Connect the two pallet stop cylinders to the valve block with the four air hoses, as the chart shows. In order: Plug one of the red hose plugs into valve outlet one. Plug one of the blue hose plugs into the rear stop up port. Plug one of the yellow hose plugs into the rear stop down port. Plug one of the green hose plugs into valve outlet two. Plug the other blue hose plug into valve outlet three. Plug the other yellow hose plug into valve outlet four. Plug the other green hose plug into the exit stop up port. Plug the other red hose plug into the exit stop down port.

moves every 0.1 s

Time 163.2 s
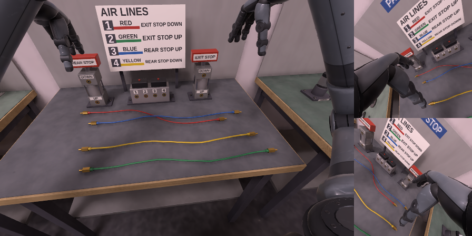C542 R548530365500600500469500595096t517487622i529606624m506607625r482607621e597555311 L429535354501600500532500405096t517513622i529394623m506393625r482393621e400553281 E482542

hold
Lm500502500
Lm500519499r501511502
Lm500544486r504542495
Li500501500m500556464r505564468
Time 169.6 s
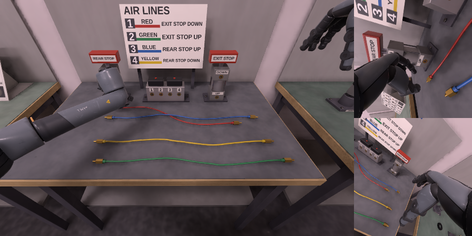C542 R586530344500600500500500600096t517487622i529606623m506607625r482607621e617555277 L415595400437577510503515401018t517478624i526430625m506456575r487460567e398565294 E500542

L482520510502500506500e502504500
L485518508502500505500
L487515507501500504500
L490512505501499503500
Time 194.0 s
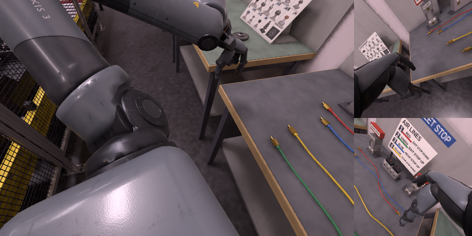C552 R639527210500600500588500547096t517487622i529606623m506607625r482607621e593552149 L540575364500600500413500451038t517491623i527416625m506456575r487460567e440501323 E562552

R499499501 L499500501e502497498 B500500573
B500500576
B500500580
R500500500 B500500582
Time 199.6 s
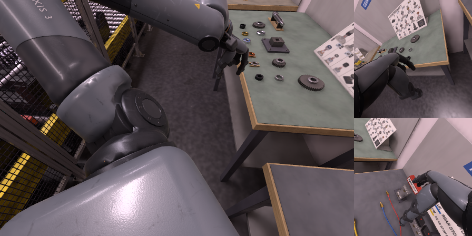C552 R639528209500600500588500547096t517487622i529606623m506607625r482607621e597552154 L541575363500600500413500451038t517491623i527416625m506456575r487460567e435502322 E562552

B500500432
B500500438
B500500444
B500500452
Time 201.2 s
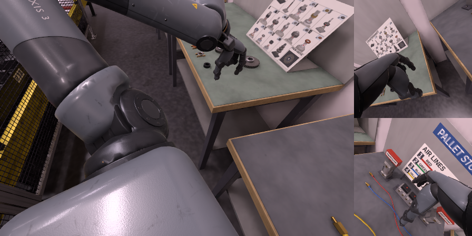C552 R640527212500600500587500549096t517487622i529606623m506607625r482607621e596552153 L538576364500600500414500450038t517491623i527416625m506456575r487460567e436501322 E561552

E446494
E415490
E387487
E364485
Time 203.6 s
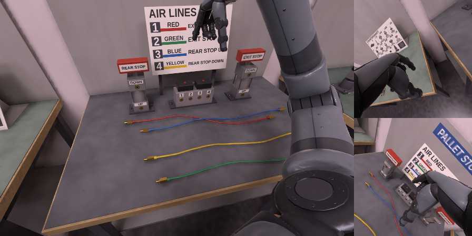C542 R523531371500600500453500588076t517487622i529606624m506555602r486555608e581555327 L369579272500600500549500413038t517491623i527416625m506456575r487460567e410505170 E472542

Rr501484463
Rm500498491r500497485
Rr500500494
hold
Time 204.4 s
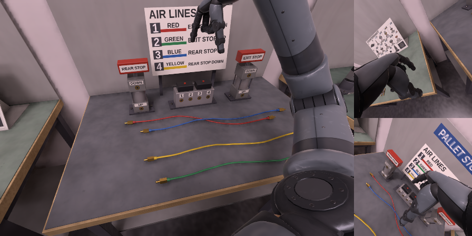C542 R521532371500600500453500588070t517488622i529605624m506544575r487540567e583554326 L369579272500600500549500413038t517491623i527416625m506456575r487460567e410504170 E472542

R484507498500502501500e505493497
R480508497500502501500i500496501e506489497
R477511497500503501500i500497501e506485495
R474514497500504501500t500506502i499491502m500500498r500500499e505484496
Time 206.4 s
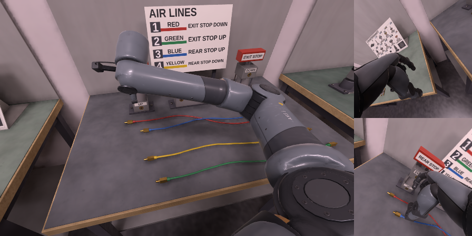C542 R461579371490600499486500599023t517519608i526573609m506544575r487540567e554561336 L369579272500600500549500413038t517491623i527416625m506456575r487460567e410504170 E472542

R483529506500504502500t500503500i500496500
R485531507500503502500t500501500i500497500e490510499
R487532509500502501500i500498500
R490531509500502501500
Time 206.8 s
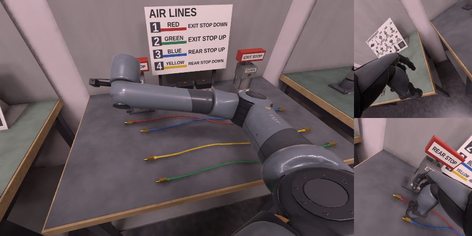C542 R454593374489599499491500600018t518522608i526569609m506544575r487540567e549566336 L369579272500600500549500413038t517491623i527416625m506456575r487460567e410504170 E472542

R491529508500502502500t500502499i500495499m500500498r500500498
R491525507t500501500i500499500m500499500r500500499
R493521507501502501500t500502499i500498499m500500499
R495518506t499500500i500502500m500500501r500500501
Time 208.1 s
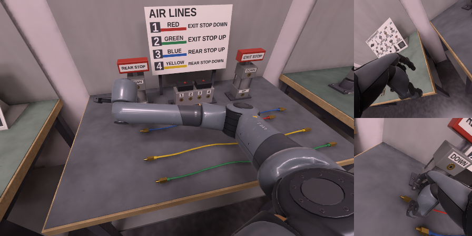C542 R448610379486599499495500600016t517524607i526569609m506544575r487540567e544573334 L369579272500600500549500413038t517491623i527416625m506456575r487460567e410505170 E472542

R500500500500501500500
R501501501
R501503501501502500500
R502505501501503501500
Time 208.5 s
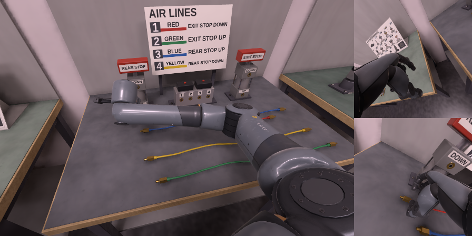C542 R449611379486599500498499600016t517524607i526569609m506544575r487540567e544574334 L369579272500600500549500413038t517491623i527416625m506456575r487460567e410505170 E472542

R502507501500503501500e501500500
R502508501500503500500
R501509501501504500500
R501510501501504501500
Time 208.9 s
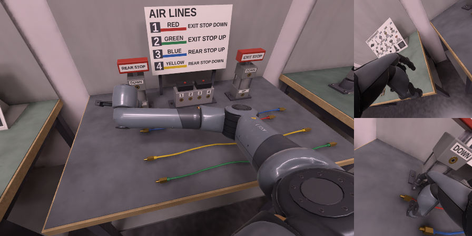C542 R449614380485599502502499600016t517524607i526569609m506544575r487540567e544575333 L369579272500600500549500413038t517491623i527416625m506456575r487460567e410505170 E472542

R500510500501504501500
R499509499
R500509499500501500500
R501509500500501500500
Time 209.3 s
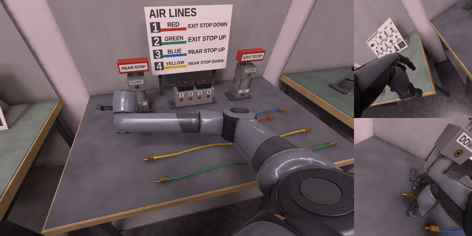C542 R449619380485599503506498600016t517524607i526569609m506544575r487540567e543577333 L369579272500600500549500413038t517491623i527416625m506456575r487460567e410505170 E472542

R501508501
R500507501
R500505500
R500502499
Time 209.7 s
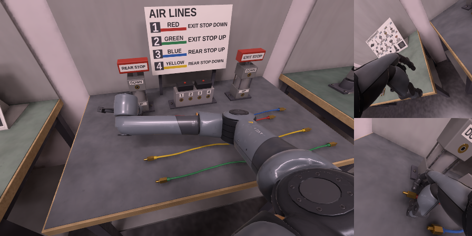C542 R449622380485599503507498600015t517524607i526569609m506544575r487540567e543578332 L369579272500600500549500413038t517491623i527416625m506456575r487460567e410505170 E472542

R500501499
Rt500500501
hold
Rt501499501
Rt501499501i500499500
R500502500
R499503500t500502501i500497500
Rt500504501i500495500
Ri500495500
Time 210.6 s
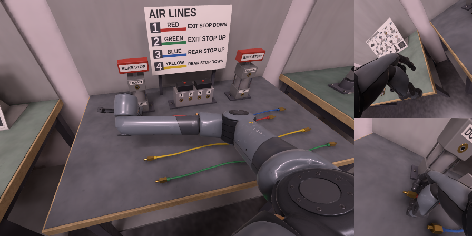C542 R449622380484599503507498600012t517526607i526566609m506544575r487540567e543578332 L369579272500600500549500413038t517491623i527416625m506456575r487460567e410505170 E472542

R500504500t500504500i499495500
Ri500495500
Ri499495500
Rt500502501i500497500
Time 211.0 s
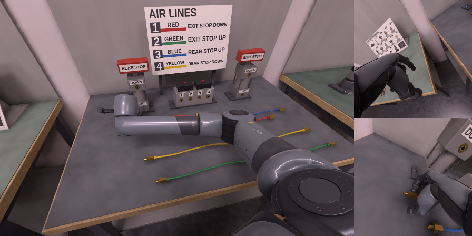C542 R449622380484599503507498600006t517529607i525560609m506544575r487540567e543578332 L369579272500600500549500413038t517491623i527416625m506456575r487460567e410505170 E472542

Rt500499500i500499499
Rt500502499i500497498m500500497r500500497
hold
Rt500504499i499495498m500500497r500500497
Rt500503500m500500497r500500497
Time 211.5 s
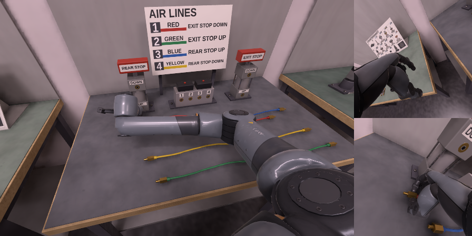C542 R449622380484599503507498600005t517530606i525559609m506544572r487540564e543578332 L369579272500600500549500413038t517491623i527416625m506456575r487460567e410505170 E472542

Rm500500497r500500497
Rm500500497r500500497
Rm500500497r500500497
R501502501
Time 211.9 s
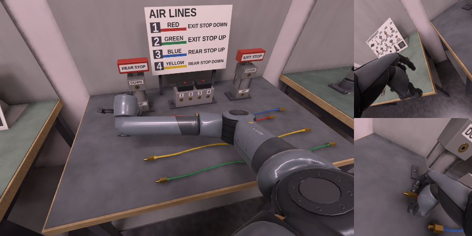C542 R449622380484599503507498600005t517530606i525559609m506544568r487540560e543579332 L369579272500600500549500413038t517491623i527416625m506456575r487460567e410505170 E472542

R501500501m500500497r500501497
R501497501
R501494501m500500497
R500492501i500496498m500501498r500501499
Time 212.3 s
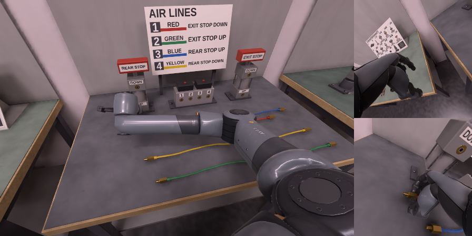C542 R449620380485599503507498600005t517530607i525559609m506544565r487541558e543578332 L369579272500600500549500413038t517491623i527416625m506456575r487460567e410505169 E472542

R500491500t501501499i500498499m500501499r500501500
R500491500m500500502r500500502
R500491500m500499503
R500491500m500499503r500499503
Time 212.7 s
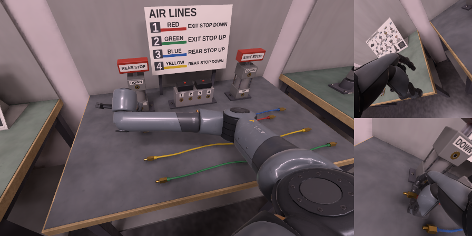C542 R449616380484599503507498600005t517530607i525559609m506544567r487541559e543577333 L369579272500600500549500413038t517491623i527416625m506456575r487460567e410505170 E472542

hold
hold
hold
Rt501503499i500496499m500500501
Rt501506497i500494497m500500499r500501499
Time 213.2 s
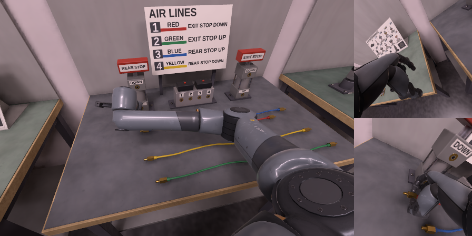C542 R449616380485599503507498600005t517530607i525559609m506544568r487541561e543576333 L369579272500600500549500413038t517491623i527416625m506456575r487460567e410504170 E472542

Rm500501498r500501498
Rt501508497i500493497m500500497r500501497
Rt501507498m500500497
Rm500501498r500501498
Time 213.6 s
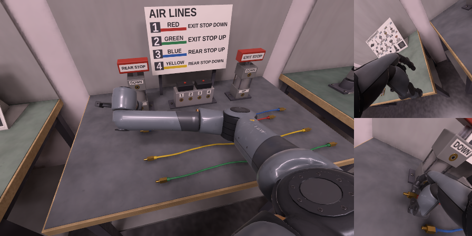C542 R449616380485599503507498600004t517530607i525558609m506544565r487542558e543576333 L369579272500600500549500413038t517491623i527416625m506456575r487460567e410504170 E472542

hold
hold
R501499500
R501498500500501500500
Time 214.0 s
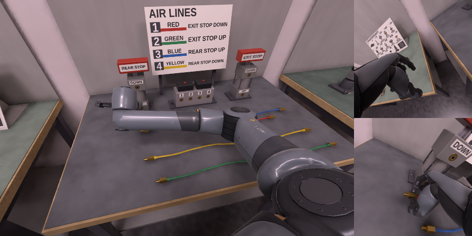C542 R449615380485599503507498600005t516530607i525557609m506545564r486543557e543576333 L369579272500600500549500413038t517491623i527416625m506456575r487460567e410504170 E472542

R502498499
R503498499500502500500
R504497499500503499500
R505496498500504499500e501496502
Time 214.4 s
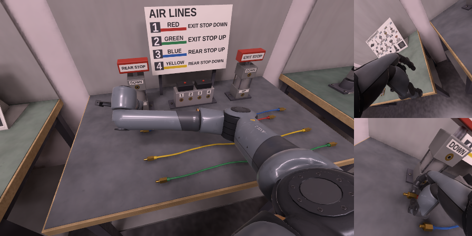C542 R451614379485599504511498599005t516530607i525557609m506545564r486543557e543576333 L369579272500600500549500413038t517491623i527416625m506456575r487460567e410504170 E472542

R505496497500504499500
R506495497500505499500
R508495497500506499500
R509495497500506499500
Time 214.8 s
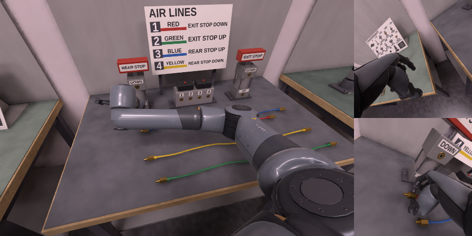C542 R454612378487599505519497598005t516530607i525557609m506545564r486543557e544575333 L369578272500600500549500413038t517491623i527416625m506456575r487460567e410505170 E472542

R510495497500507498500t502508497m500500499
R510495496500508498500
R512495497499508499500
R515495498498509500500
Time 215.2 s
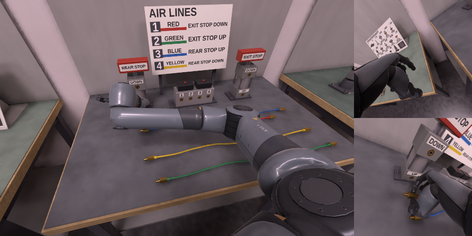C542 R459610377489599506530498595004t516530607i525557609m506545563r486543557e545575333 L369578272500600500549500413038t517491623i527416625m506456575r487460567e410505170 E472542

R516494497498510500500
R516495496498511500500
R517496497498511500500
R518497497498511500500
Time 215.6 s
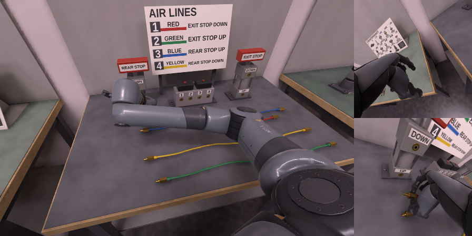C542 R467608375489599504545501589004t516530607i525557609m506545563r486543557e547576333 L369578272500600500549500413038t517491623i527416625m506456575r487460567e410505170 E472542

R518497499498511500500e507499500
R518497500498512500500e508493502
R517498500498512500500e508489503
R517499500498511500500e509488503
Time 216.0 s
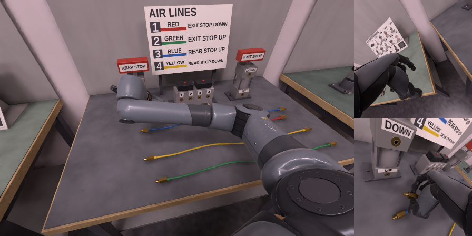C542 R474607374489599504560504580004t516530607i525557609m506545563r486543557e550574333 L369578272500600500549500413038t517491623i527416625m506456575r487460567e410505170 E472542

R516499502498511500500e509488503
R516499503498511501500e508487503
R516500504498511501500t503508496i499495498e509487502
R516500504498511501500e509487502
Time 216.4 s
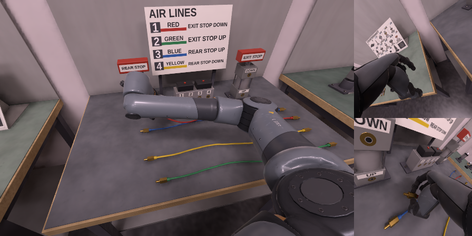C542 R481607376488599503573507568004t516531607i525557609m506545563r486543557e554569334 L369579272500600500549500413038t517491623i527416625m506456575r487460567e410505170 E472542

R516501505498511501500e509487502
R516501505498511501500e508487502
R515500505498512501500e508486501
R515500505498512502500e508486501
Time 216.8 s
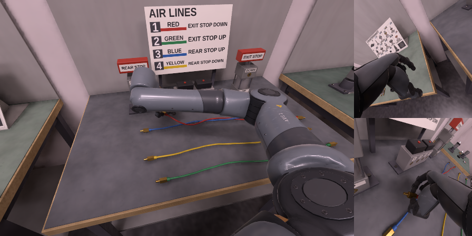C542 R488607378487599502584510554004t517531607i525558609m506545563r486543557e558563335 L369578272500600500549500413038t517491623i527416625m506456575r487460567e410505170 E472542

R515500505498511502500i499494497e507486501
R515500505498511501500i499494498e507487500
R515500506499511501500e506486500
R515501506499511501500e506486500
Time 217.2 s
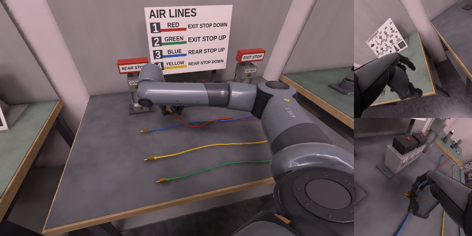C542 R494608380485599503591513539004t517531607i525558609m506545563r486543557e561558335 L369579272500600500549500413038t517491623i527416625m506456575r487460567e410505170 E472542

R515502506498511501500e505487500
R515502506498511501500e504488500
R513501506499511502500e506488499
R513501506499511502500
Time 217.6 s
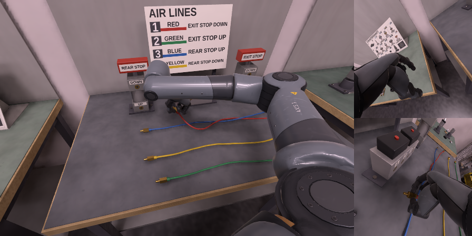C542 R500608383483598503596516522004t517531607i525558610m506545563r486543557e563551335 L369578272501600500549500413038t517491623i527416625m506456575r487460567e410504170 E472542

R512501506499510501500
R510501506499509501500
R509502508499509501500
R508502511499508500500
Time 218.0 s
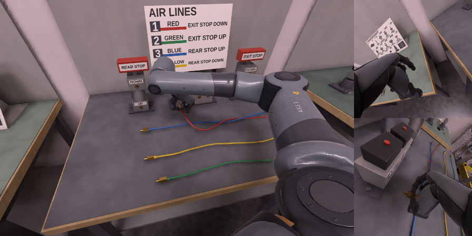C542 R504609386482598504598518508004t517531607i525558610m506545563r486543557e564551335 L369578272500600500549500413038t517491623i527416625m506456575r487460567e410505169 E472542

R506502512500507500500
R505501512500507500500
R504501510500506500500
R503501509501505500500i499493497
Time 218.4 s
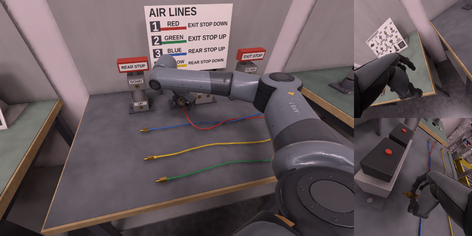C542 R506609391482598506598518498004t517531607i525558610m506545563r486543557e562552336 L369578272500600500549500413038t517491623i527416625m506456575r487460567e410505169 E472542

R503500508501505501500i499494497
R502500507500504501500
R502501505500503500500
R501501503500502500500
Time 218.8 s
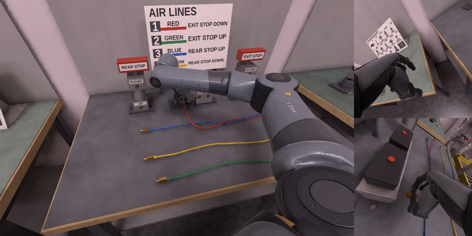C542 R507610394482598507598518493004t517531607i525558609m506545563r486543557e560552336 L369578272500600500549500413038t517491623i527416625m506456575r487460567e410505169 E472542

R501500502
R501499501500501500500
hold
R500500500
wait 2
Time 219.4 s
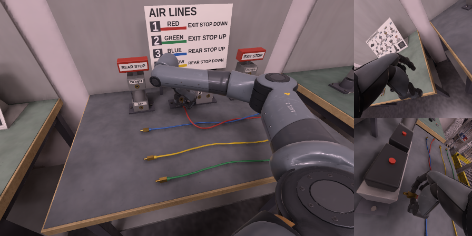C542 R507610394482598507598518492004t517531607i525558609m506545563r486543557e559553336 L369578272500600500549500413038t517491623i527416625m506456575r487460567e410505169 E472542

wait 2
R500500501
R500500501499500500500
R500500502
R499500502498500500500
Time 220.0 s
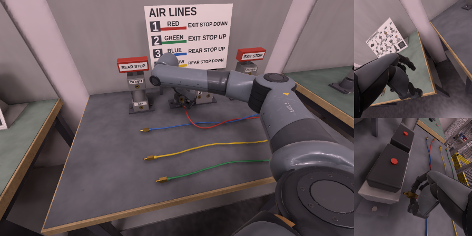C542 R507610395482598506598518491004t517531607i525558609m506545563r486543557e559553336 L369578272500600500549500413038t517491623i527416625m506456575r487460567e410505169 E472542

R499500503497500499500
R499499504497500499500
R499500504
R500500504498500500500
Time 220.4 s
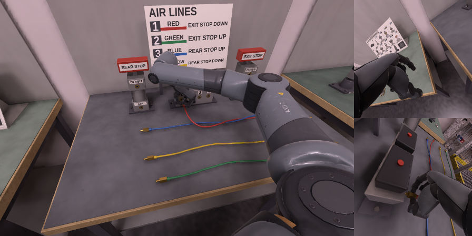C542 R507610397483599502598517490004t517531607i525558609m506545563r486543557e556553337 L369578272500600500549500413038t517491623i527416625m506456575r487460567e410505169 E472542

R500500503
R500500502499500499500
R500500501
R500500501
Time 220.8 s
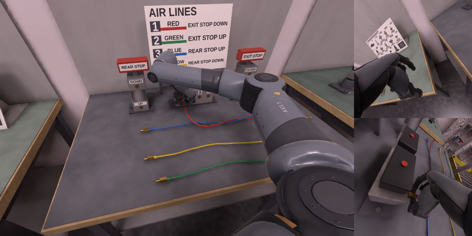C542 R507610397484599500598516490004t517531607i525558609m506545563r486543557e553553337 L369578272500600500549500413038t517491623i527416625m506456575r487460567e410505169 E472542

hold
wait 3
R499499500
R499499501
R499499503
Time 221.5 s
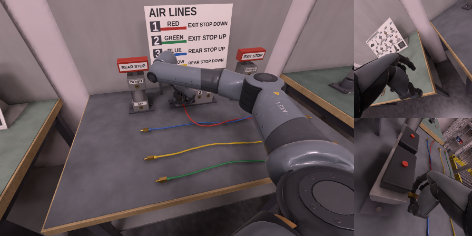C542 R506610398484599501598516490004t517531607i525558609m506545563r486543557e553553337 L369578272500600500549500413038t517491623i527416625m506456575r487460567e410505169 E472542

R499500503
R500500504
R500499504
R499499504
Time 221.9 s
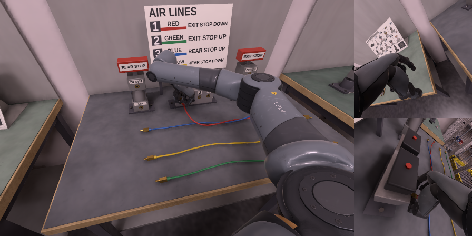C542 R506610399484599500598516490004t517531607i525558609m506545563r486543557e551553337 L369578272500600500549500413038t517491623i527416625m506456575r487460567e410505169 E472542

R499500505
R499500505t503508497i500492496
R499500505t503510496i499491495e496496500
R499500506t503511495i499489494
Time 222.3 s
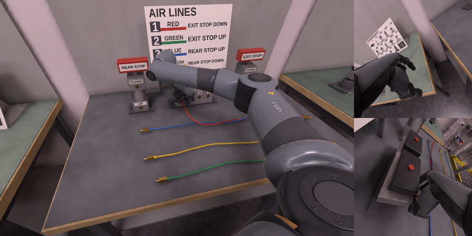C542 R506610401484599500598516490003t516532606i525558609m506545563r486543557e549553338 L369579272500600500549500413038t517491623i527416625m506456575r487460567e410505170 E472542

R499500505t504512495i499488493
R499500505t505513494i499487492
R499500505i499486492
R499500505t505515493i499484491
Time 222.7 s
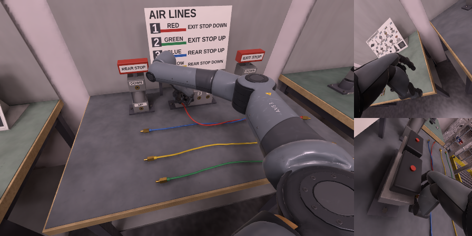C542 R505611402484599500598516490002t515533606i525557609m506545563r486543557e548554338 L369579273500600500549500413038t517491623i527416625m506456575r487460567e410504170 E472542

hold
hold
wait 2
R499499503
R499499502
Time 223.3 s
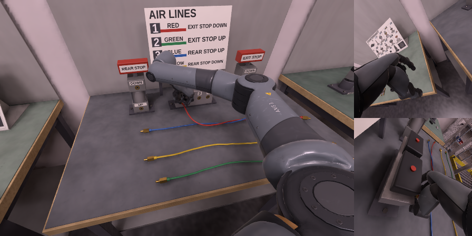C542 R505611402484599501598516490001t515533606i525557610m506545563r486543557e548554338 L369579273500600500549500413038t517491623i527416625m506456575r487460567e410504170 E472542

R499499501
R499499500
R499499499
R499500498
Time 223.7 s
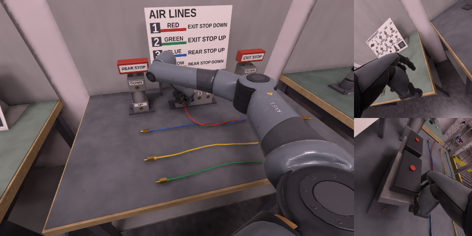C542 R505611401484599501598516490002t516533606i525557610m506545563r486543557e549554338 L369579272500600500549500413038t517491623i527416625m506456575r487460567e410504170 E472542

hold
hold
hold
Rt506515493i499484490
hold
